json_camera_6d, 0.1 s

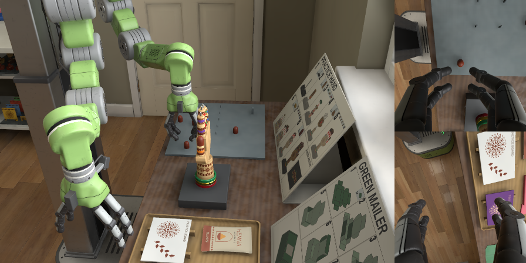R -221 209 885, 4 84 54, 94 14 -30, 126, tips 18 -74 147, 18 74 147, -18 74 147, -18 -74 147. L -40 7 1304, 4 85 53, 99 3 -14, 32, tips 19 24 146, 18 -24 147, -18 -24 146, -18 24 146. Base. Camera 771, -5 -85 -53
{"right": {"position": [-0.221, 0.209, 0.885], "rotation": [0.330, -0.523, 0.786, 0.943, 0.143, -0.301], "gripper": 0.126, "thumb": [0.018, -0.074, 0.147], "index": [0.018, 0.074, 0.147], "middle": [-0.018, 0.074, 0.147], "ring": [-0.018, -0.074, 0.147]}, "left": {"position": [-0.040, 0.007, 1.304], "rotation": [0.132, -0.532, 0.836, 0.990, 0.033, -0.136], "gripper": 0.032, "thumb": [0.019, 0.024, 0.146], "index": [0.018, -0.024, 0.147], "middle": [-0.018, -0.024, 0.146], "ring": [-0.018, 0.024, 0.146]}, "base": [0.000, 0.000, 0.000]}

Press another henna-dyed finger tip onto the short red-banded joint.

{"right": {"position": [-0.220, 0.209, 0.885], "rotation": [0.330, -0.523, 0.786, 0.943, 0.143, -0.300], "gripper": 0.126, "thumb": [0.018, -0.074, 0.147], "index": [0.018, 0.074, 0.147], "middle": [-0.018, 0.074, 0.147], "ring": [-0.018, -0.074, 0.147]}, "left": {"position": [-0.039, 0.010, 1.304], "rotation": [0.134, -0.531, 0.837, 0.990, 0.033, -0.138], "gripper": 0.032, "thumb": [0.019, 0.024, 0.146], "index": [0.018, -0.024, 0.146], "middle": [-0.018, -0.024, 0.146], "ring": [-0.018, 0.024, 0.146]}, "base": [0.000, 0.000, 0.000]}
